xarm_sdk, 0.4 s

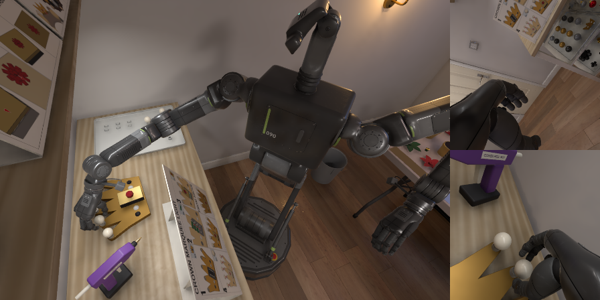R 553 -463 59, -1 -1 -100, 99 17 -1, 38, tips 15 20 124, 24 74 126, 6 73 125, -10 40 63, -21 39 57. L 113 434 162, 36 27 -89, -77 63 -11, 60, tips 15 -9 124, 21 -84 125, 4 -84 125, -12 -85 122, -27 -84 111. Base. Camera 632 90 896, -58 -31 -75, -53 85 5
right.set_servo_cartesian([552.5, -463.2, 59.5, -179.6, 0.4, 99.6])
right.set_gripper_position(338)
right.move_thumb(14.8, 20.4, 124.2)
right.move_index(24.3, 73.8, 125.8)
right.move_middle(6.0, 73.4, 124.9)
right.move_ring(-9.8, 40.5, 63.4)
right.move_little(-21.3, 39.3, 56.8)
left.set_servo_cartesian([113.1, 434.0, 162.0, -172.7, 25.7, -126.2])
left.set_gripper_position(532)
left.move_thumb(15.3, -9.3, 124.4)
left.move_index(21.0, -84.5, 125.4)
left.move_middle(4.1, -84.2, 125.1)
left.move_ring(-12.4, -85.1, 121.6)
left.move_little(-26.6, -83.6, 110.7)
base.move(0.0, 0.0, 0.0)

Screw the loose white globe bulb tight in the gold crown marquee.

right.set_servo_cartesian([554.4, -464.0, 59.8, -180.2, -0.2, 118.7])
right.move_thumb(14.7, 19.8, 124.3)
right.move_index(24.3, 74.1, 125.8)
right.move_middle(6.0, 73.0, 124.8)
right.move_ring(-9.8, 40.4, 66.0)
right.move_little(-21.4, 39.3, 59.2)
left.set_servo_cartesian([113.7, 434.1, 162.0, -172.8, 25.6, -126.2])
left.move_thumb(15.4, -9.0, 124.4)
left.move_index(21.0, -84.1, 125.6)
left.move_middle(4.1, -84.0, 124.8)
left.move_ring(-12.4, -85.8, 121.6)
left.move_little(-27.5, -86.8, 109.2)
base.move(0.1, 0.1, 0.0)
